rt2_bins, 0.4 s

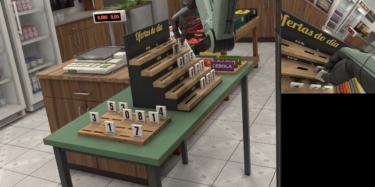R 363 -483 1045, 4 3 -100, 81 -59 1, 3, tips 19 44 149, 31 65 151, 8 68 149, -14 51 67. Base. Camera 19 1319 1391, 30 -90 -32, -95 -27 -13

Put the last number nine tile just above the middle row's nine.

0 129 91 125 127 125 161 255 128 128 128 128 128 128 128 128 128 128 128 128 128 128 128
